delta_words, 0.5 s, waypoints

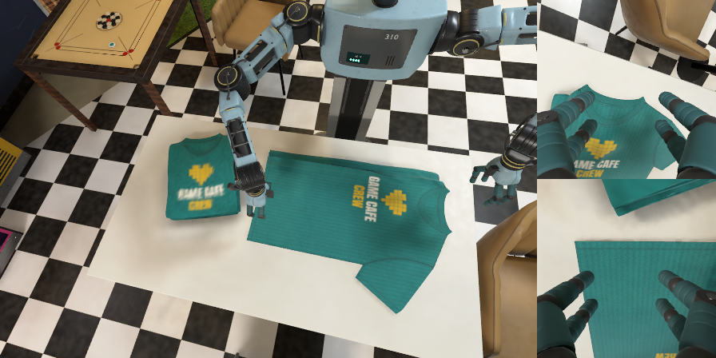R -116 934 340, 0 100 0, 22 0 98, 69, tips 18 -43 131, 19 43 131, -19 43 131, -19 -43 131. L 591 903 347, -1 98 -20, 11 -20 -97, 69, tips 18 43 131, 19 -43 131, -19 -43 131, -19 43 131. Base. Camera 1064, -9 91 42, 100 10 0

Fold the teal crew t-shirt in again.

R right 0 open 1t500500500i500500500m500500500r500499500 L left 5 down 67 near 53 tipaway 6 ccw 5 tipleft 9 open 1t500500500i500499500m500500500r500501500 B500500500
